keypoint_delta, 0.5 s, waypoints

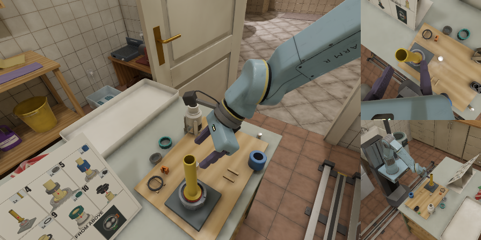R 17 358 304, -62 78 -6, -9 0 100, 60. Camera 603, -6 68 73, 100 9 0

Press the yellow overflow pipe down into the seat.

R451522564502514525536514534
